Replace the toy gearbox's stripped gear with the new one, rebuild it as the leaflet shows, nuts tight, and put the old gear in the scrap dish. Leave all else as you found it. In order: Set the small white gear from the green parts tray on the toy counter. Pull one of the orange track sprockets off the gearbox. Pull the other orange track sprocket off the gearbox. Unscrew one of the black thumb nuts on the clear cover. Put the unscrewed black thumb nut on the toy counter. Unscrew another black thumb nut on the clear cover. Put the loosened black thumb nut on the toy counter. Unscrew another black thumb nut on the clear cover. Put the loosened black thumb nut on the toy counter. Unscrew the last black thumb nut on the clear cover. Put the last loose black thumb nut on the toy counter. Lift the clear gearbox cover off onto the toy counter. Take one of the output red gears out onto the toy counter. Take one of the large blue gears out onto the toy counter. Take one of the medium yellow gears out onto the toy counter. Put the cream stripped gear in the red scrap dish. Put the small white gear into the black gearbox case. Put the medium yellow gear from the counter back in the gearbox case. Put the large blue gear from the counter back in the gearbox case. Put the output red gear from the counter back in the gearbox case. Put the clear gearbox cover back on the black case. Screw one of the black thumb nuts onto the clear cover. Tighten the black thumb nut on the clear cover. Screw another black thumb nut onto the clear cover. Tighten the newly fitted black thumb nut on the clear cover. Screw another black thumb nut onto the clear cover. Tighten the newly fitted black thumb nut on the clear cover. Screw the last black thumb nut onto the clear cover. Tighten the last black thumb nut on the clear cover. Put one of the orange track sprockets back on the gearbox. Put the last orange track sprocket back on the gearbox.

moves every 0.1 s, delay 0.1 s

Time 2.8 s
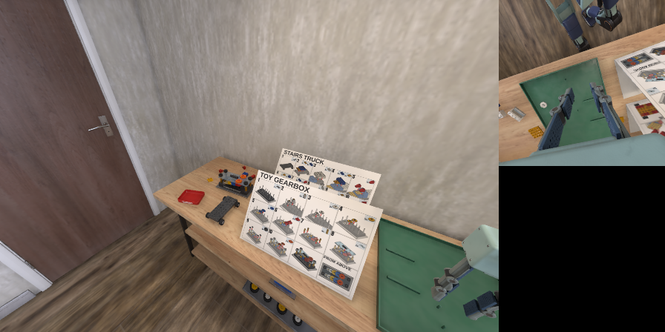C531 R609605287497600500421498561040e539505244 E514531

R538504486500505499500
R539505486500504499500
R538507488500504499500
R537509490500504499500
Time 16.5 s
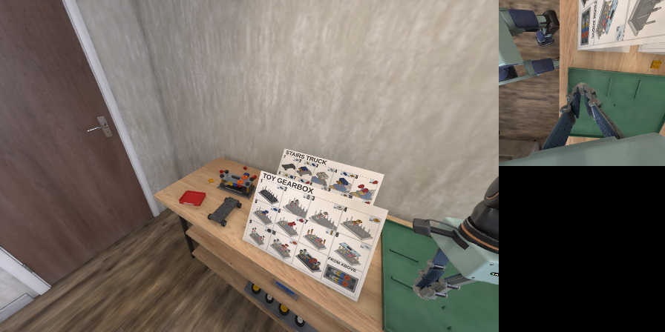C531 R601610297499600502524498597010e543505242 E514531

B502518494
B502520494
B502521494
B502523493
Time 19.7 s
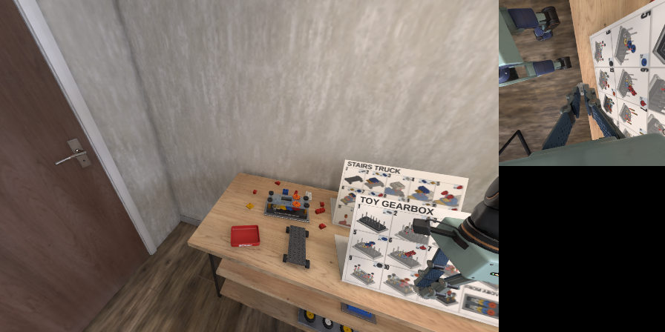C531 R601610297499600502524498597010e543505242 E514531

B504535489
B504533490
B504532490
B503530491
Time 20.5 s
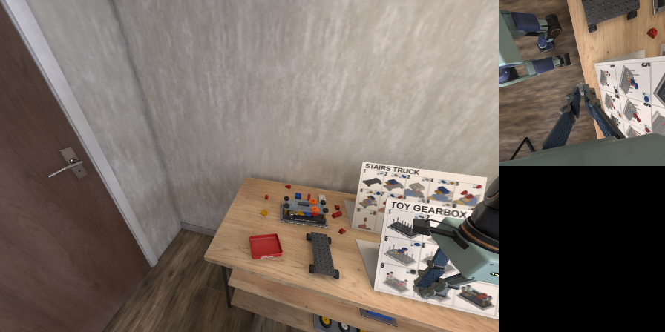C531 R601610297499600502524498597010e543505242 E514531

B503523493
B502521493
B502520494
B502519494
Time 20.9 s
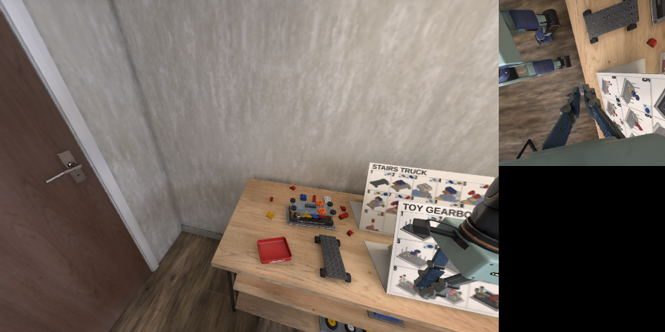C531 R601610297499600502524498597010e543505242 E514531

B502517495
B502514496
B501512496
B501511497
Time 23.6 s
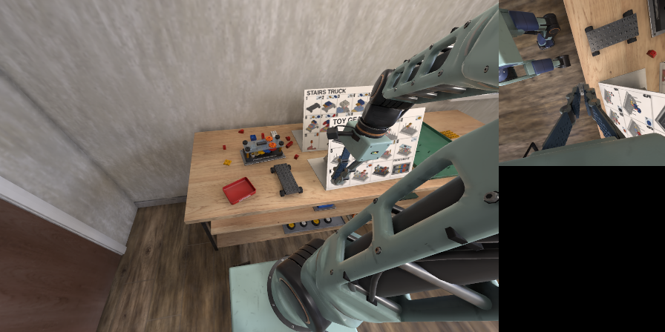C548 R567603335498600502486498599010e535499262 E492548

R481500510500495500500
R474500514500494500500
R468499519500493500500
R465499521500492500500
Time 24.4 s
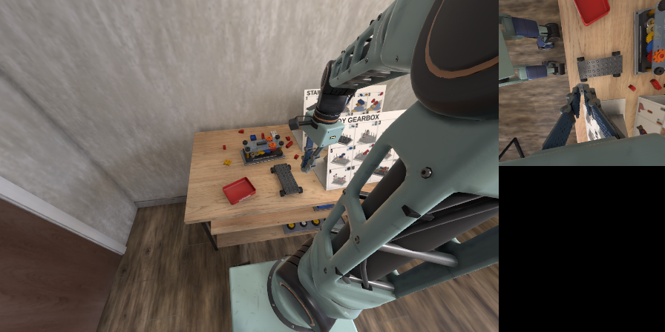C548 R543603349498600500466499594010e527499271 E492548

R463501521500489501500
R464503523500489501500
R466505523501489501500
R465506523501488501500
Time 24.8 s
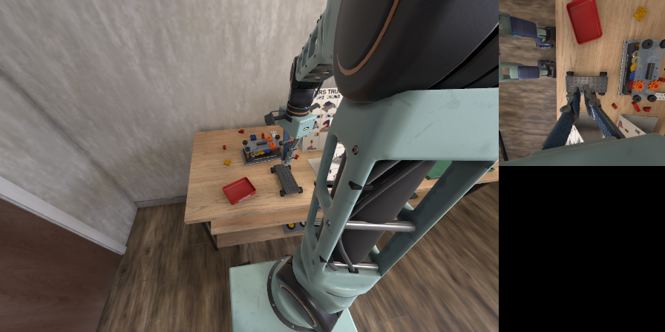C548 R527604358498600500451499587010e519501279 E492548

R466506523500487500500
R468507523500487500500
R470507522501488501500
R475507518501489501500e483509515
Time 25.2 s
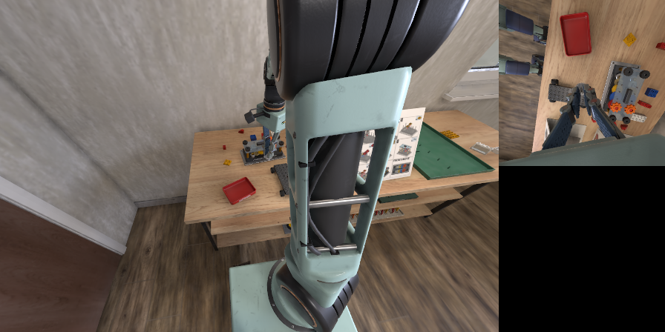C548 R512607369498600499435499576010e510504289 E492548

R481506513501491500500
R486504509501494500500
R492502506501497501500
R496501503500499501500
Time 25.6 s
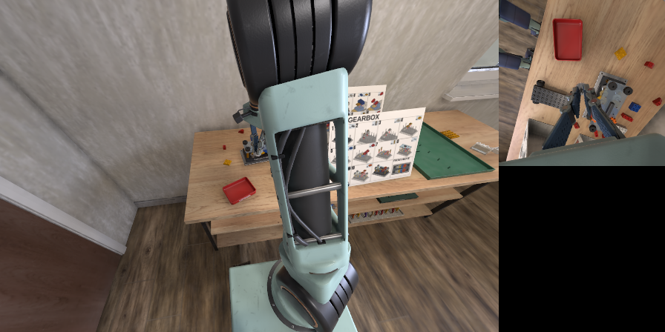C548 R503609375498600500425499567010e504507294 E492548

R499500501
hold
hold
hold
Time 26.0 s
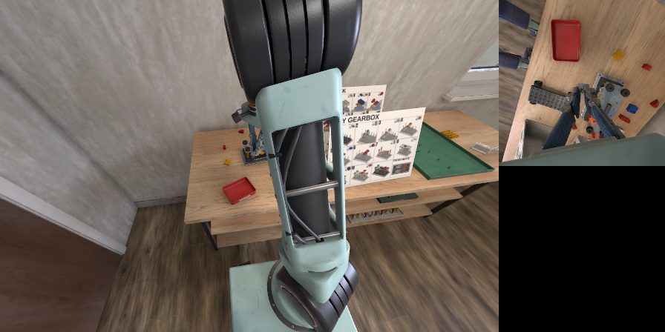C548 R502610376497600500425498566010e503508295 E492548

hold
Re506498500
Re512497501
Re513497501
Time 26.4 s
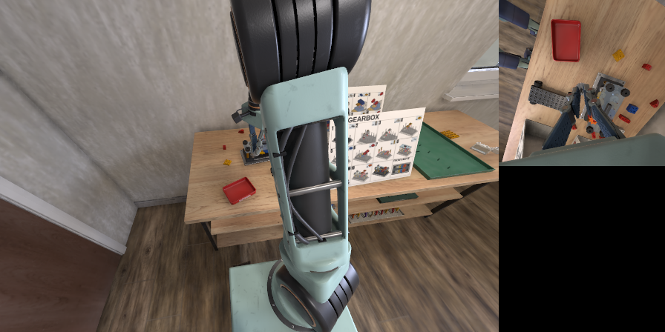C548 R502610376497600500425498566010e505508295 E492548

Re513498501
Re513498501
hold
hold
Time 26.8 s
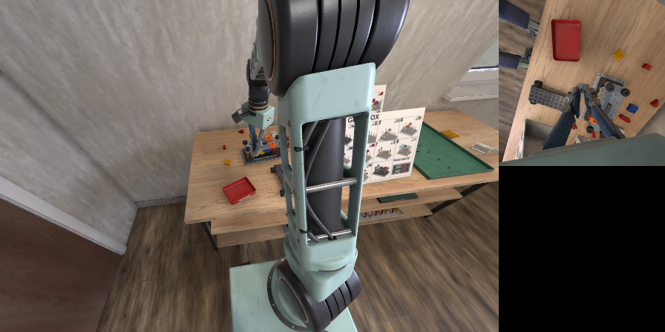C548 R502610376497600500425498566010e510507296 E492548

hold
R497500499500501500500
R494500499500502500500
R490501499500505500500
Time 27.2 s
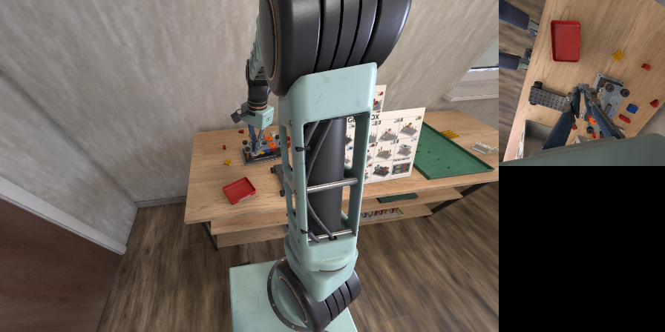C548 R501610375497600500426498567010e510506296 E492548

R486503499500508500500
R481505498500511500500
R478507498500513500500
R477510498500514500500
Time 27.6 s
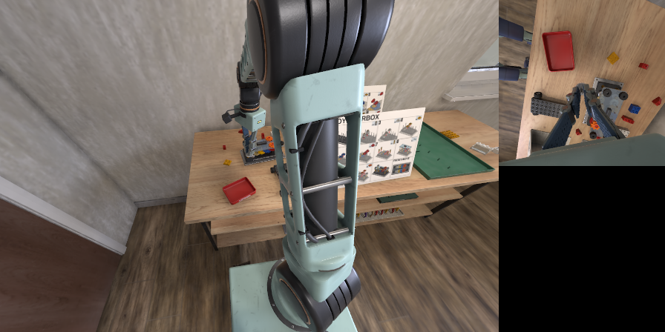C548 R494611375498600500435498576010e508507296 E492548

R477514498500515500500
R480518499500515500500
R483522499500515501500
R487526500500515501500
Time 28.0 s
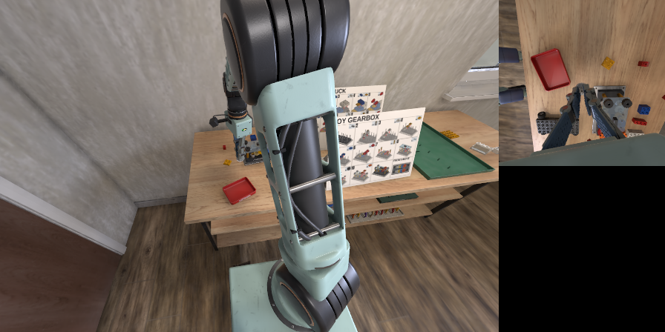C548 R485618375498600501455499589010e503509298 E492548

R490529500500513500500
R494527500501510500500
R496522499501507500500
R498514500500504500500
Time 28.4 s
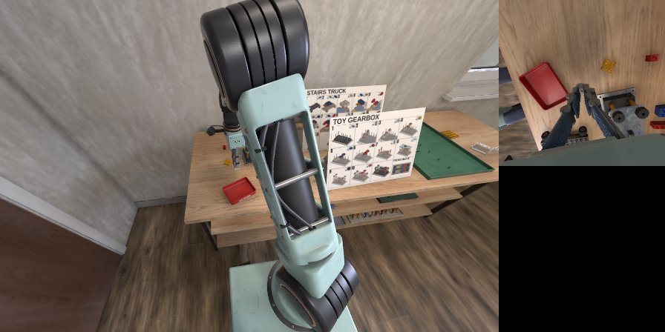C548 R481630375498600501472498596010e497513302 E492548

R499509501500503501500
R500503500
hold
hold
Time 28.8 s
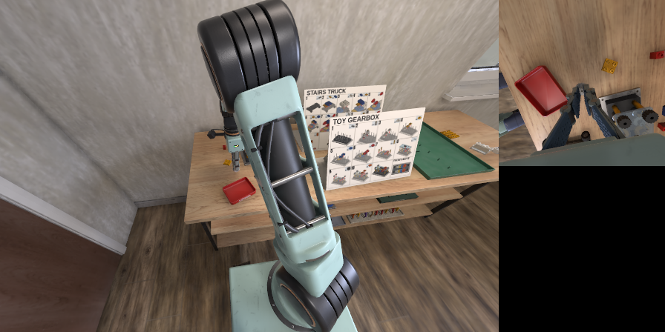C548 R480633375497600501475498597010e496515304 E492548

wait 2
R500501501
R500503501
R500506501
R501508500
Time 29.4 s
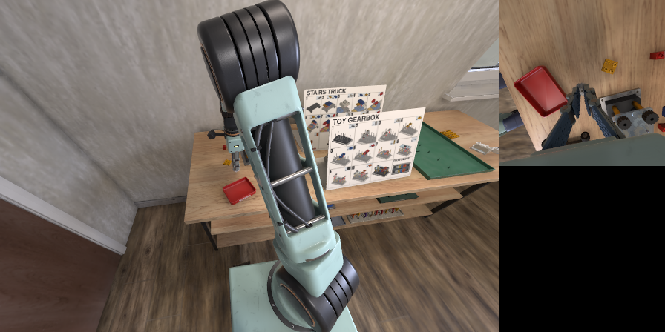C548 R480634375497600501475498597010e496515304 E492548

R501510500
R500511500
R500511500
R500510500
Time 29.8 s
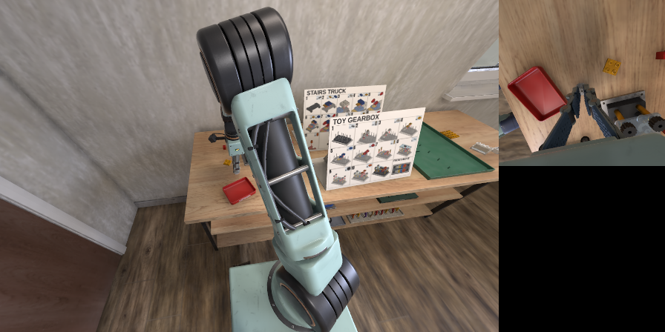C548 R481639375497600501475498597010e495516306 E492548

R500507500
R500504501
hold
hold
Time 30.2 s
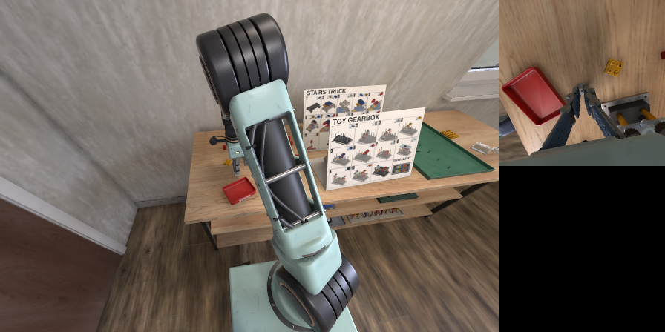C548 R481641375497600501475498597010e494518308 E492548

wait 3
R500500500500500499516
hold
R500500500500500500500
R500500500
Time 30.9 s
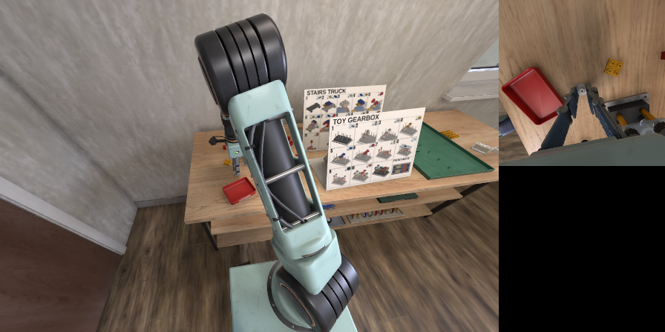C548 R481641375498600501475498597027e493518308 E492548

hold
hold
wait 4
R500497500500500500505
R500493500
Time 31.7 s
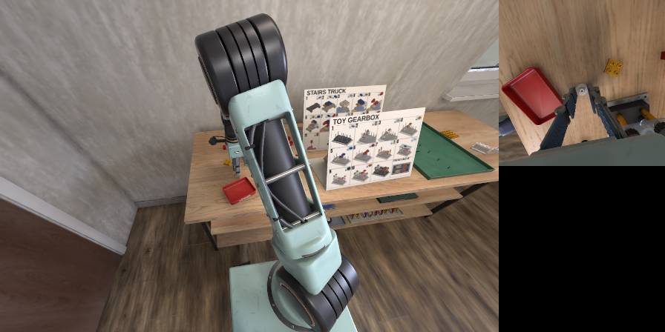C548 R480641375498600501475498597026e494518308 E492548

R500487500
R500481499
R500475500
R501470502
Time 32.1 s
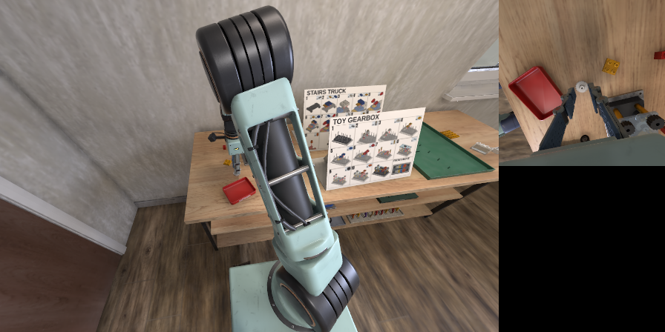C548 R481636375498600502475498597031e495516305 E492548

R505466504
R509464506
R514466510
R518471514
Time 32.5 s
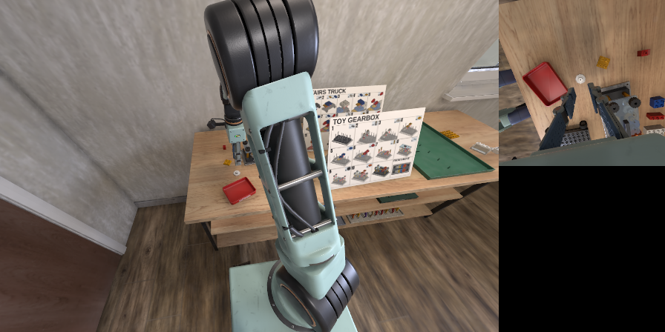C548 R483621377498600502475498597031e499511300 E492548

R523476518
R527482520
R529488522
R529492522
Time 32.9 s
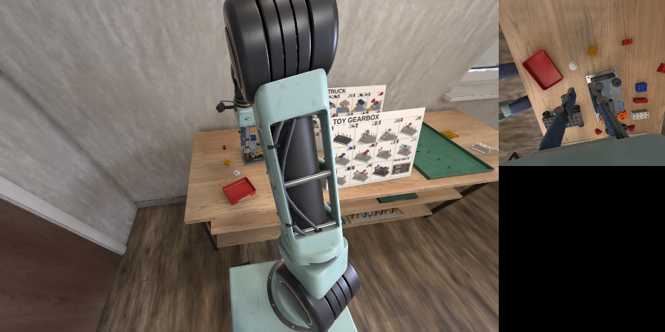C548 R492610384498600501475498597031e503511302 E492548

R528495521
R526497519
R522498515
R517499512
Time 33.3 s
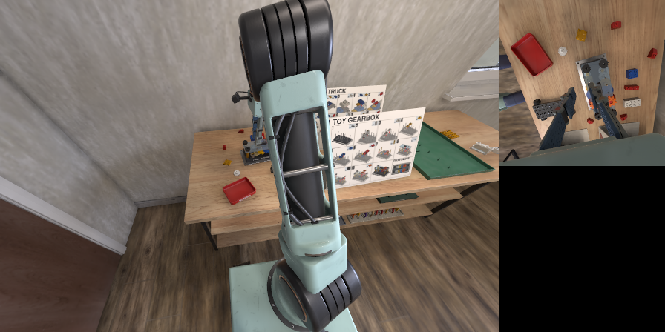C548 R505607393498600501475498597031e506514309 E492548

R512499509
R506500505
R503500502
hold
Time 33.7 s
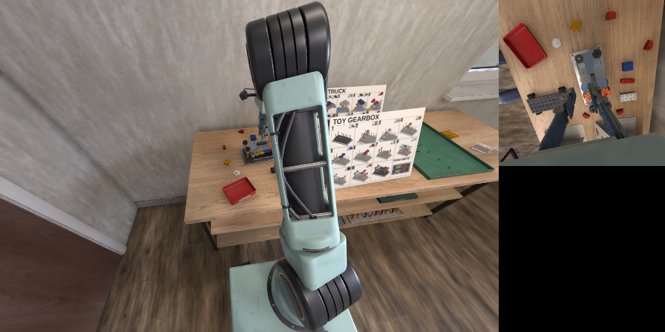C548 R510607397498600501475498597031e508516312 E492548

hold
R500500500
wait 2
R502501501
R504503503
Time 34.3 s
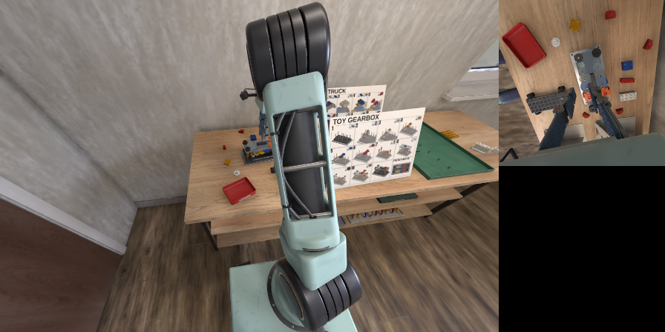C548 R511607397498600501475498597031e508516312 E492548

R509506505
R512509507
R516512508
R518514509
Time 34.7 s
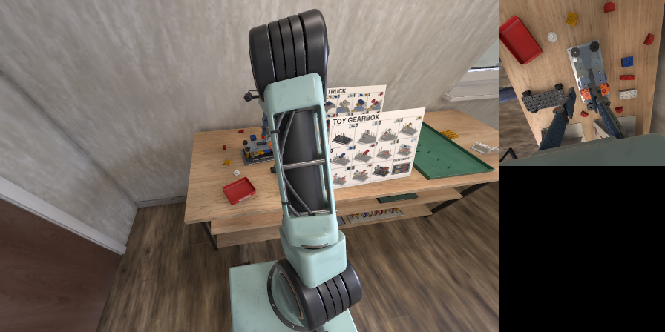C548 R515610400498600501475498597031e508517315 E492548

R517513508
R514511506
R510508504
R505504503
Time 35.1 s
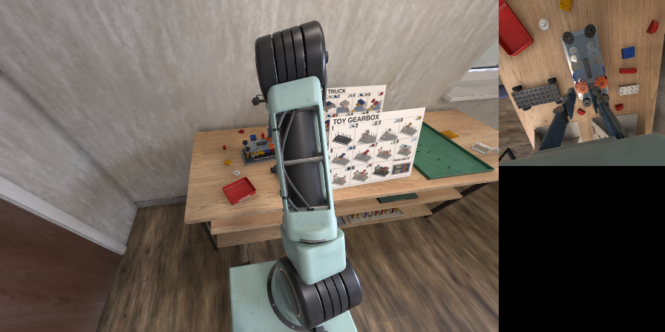C548 R522616403498600501475499597031e511521320 E492548

R502501501
hold
R501500500
hold
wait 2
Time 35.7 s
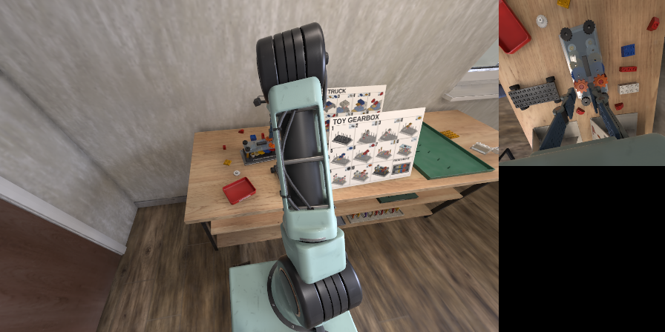C548 R523616403498600501475498597031e511521320 E492548

R500501500
R500503500
R500506500
R500508499
R500509499
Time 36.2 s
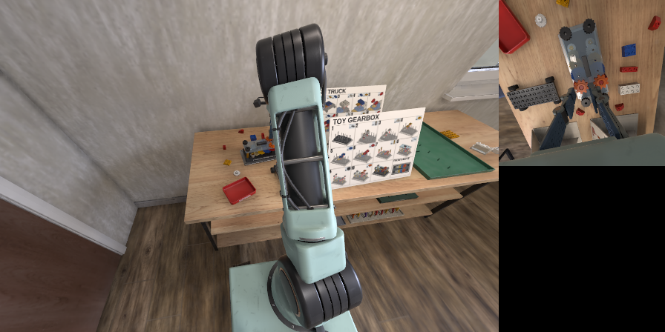C548 R523618403498600501475498597031e511522321 E492548

R501509499
R501507500
R500504500
hold
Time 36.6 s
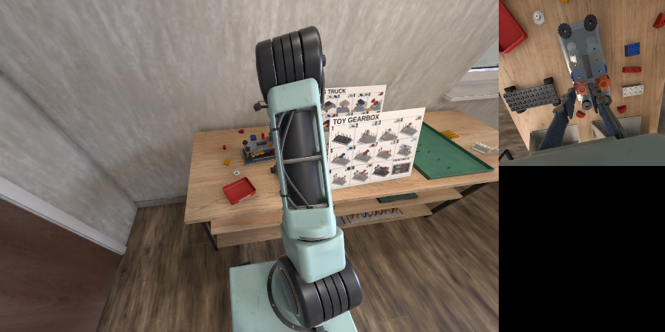C548 R523622403498600501475498597031e511522322 E492548

hold
R500500500
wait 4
R500501500
hold
hold
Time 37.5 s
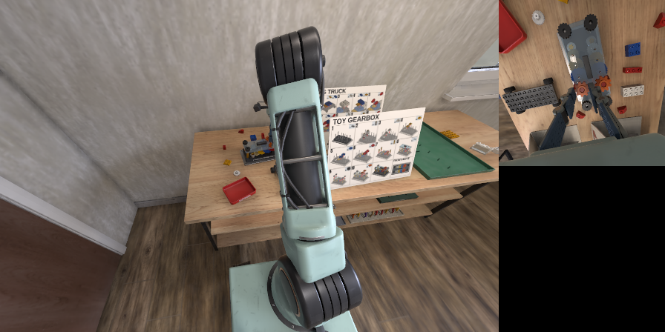C548 R523622403498600501475498597031e511522322 E492548

hold
hold
R500500501500500500478
hold
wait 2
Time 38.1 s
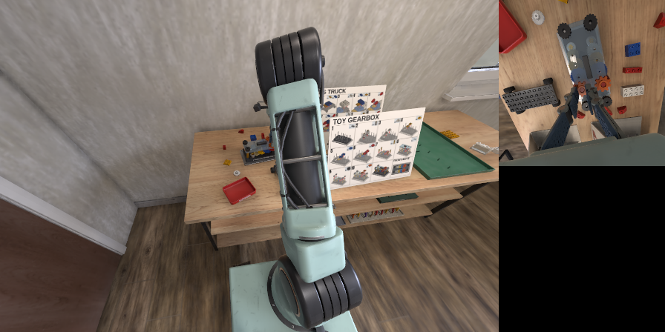C548 R523622403498600501475498597010e511523322 E492548

hold
hold
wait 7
R500498500
R500496500
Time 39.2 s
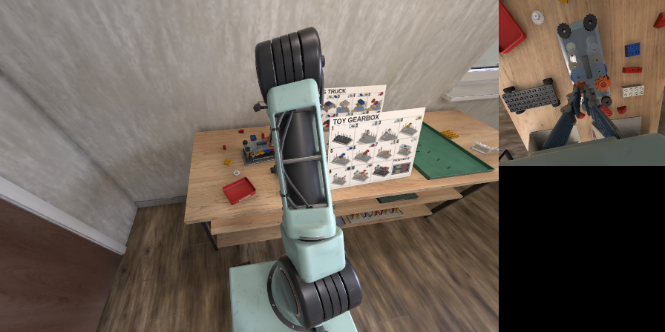C548 R523622403498600501475498597008e511523322 E492548

R500495500
R500495499
R500494499
R500493500
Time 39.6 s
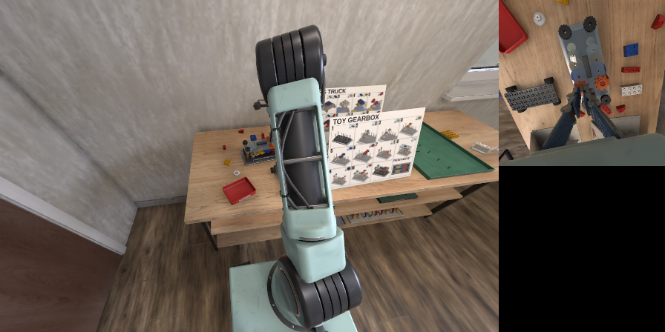C548 R523620403498600501475498597008e511522321 E492548

R499493501
R500495500
R500496500
R500496500
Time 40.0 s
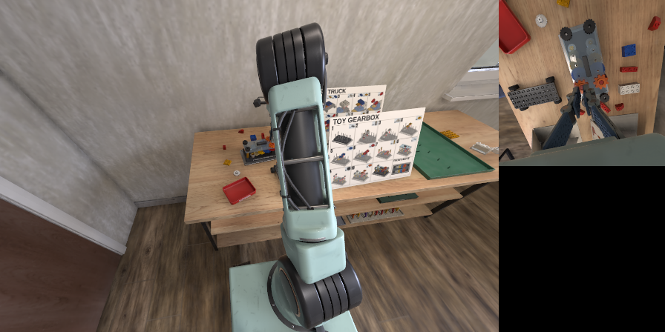C548 R523617403498600501475498597008e511521320 E492548

hold
hold
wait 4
R500501500500500500522
R500502500
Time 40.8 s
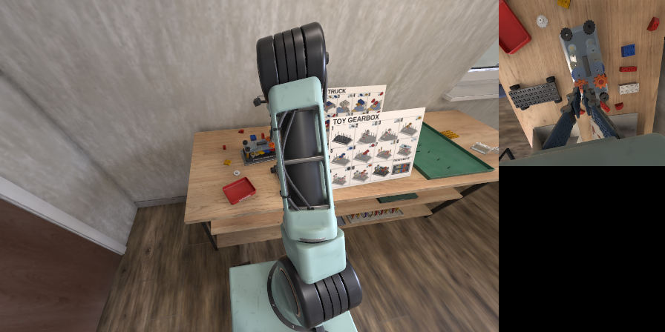C548 R523616403498600501475498597008e511521320 E492548

R500505499
R500507499
R500509500
R500510500
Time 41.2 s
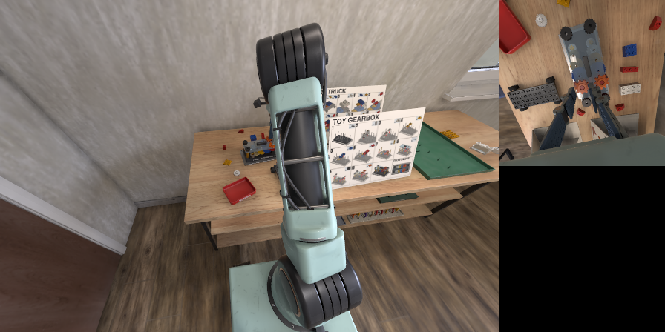C548 R523618403498600501475498597031e511521321 E492548

R500509500
R500507500
R500505500
R500503500
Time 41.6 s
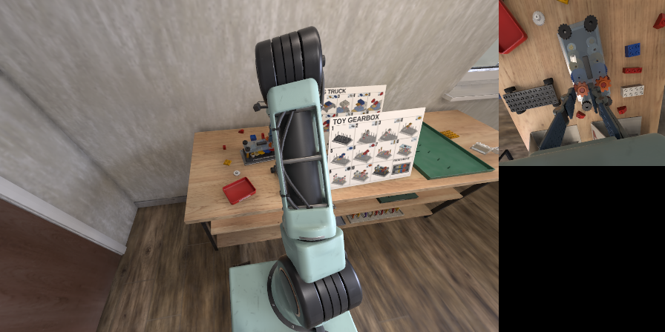C548 R523622403498600501475498597030e511522322 E492548

hold
hold
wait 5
R500500500500500500490
R500500500500500500490
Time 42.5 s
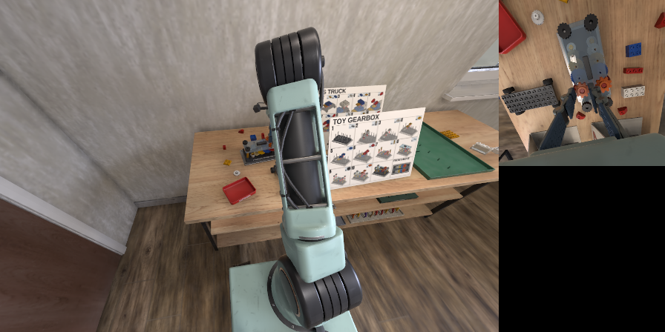C548 R523623403498600501475498597030e511523322 E492548

R500500500500500500490
R500500500500500500490
hold
hold
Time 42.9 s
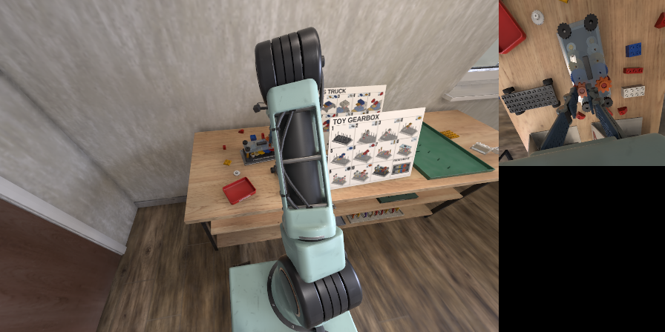C548 R523623403498600501475498597020e511523322 E492548

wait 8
R500499500
R500498500
R500496500
R501495500
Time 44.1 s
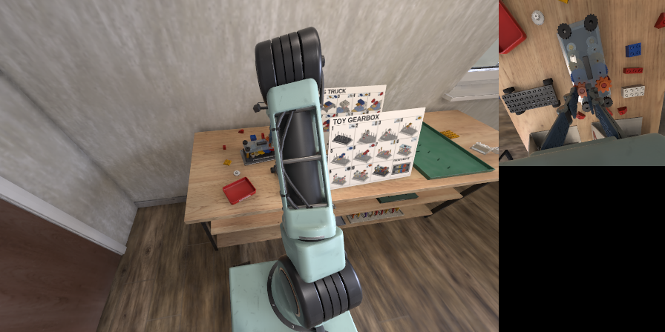C548 R523622403498600501475498597020e511522322 E492548

R501494500
R501492500
R501490499
R500493500
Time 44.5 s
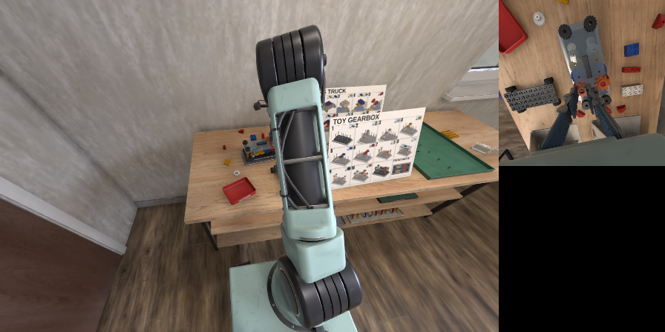C548 R523620403498600501475498597020e511522321 E492548

R500494500
R500495500
R500497500
R500498500
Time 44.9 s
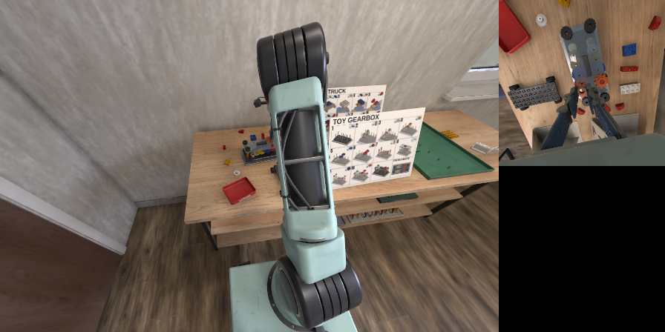C548 R523617403498600501475498597020e511521320 E492548

hold
hold
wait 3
R499499497
R498498493
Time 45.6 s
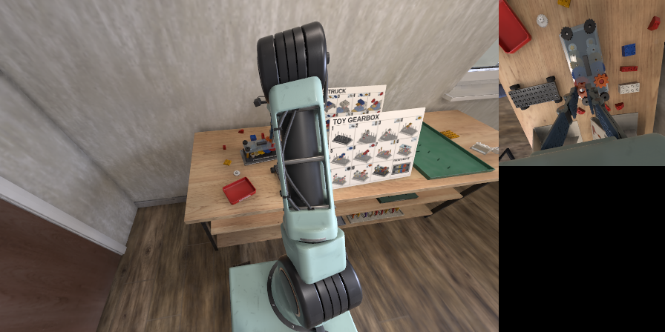C548 R523616403498600501475498597020e511521320 E492548

R497497487
R496497480
R495498473
R494499468
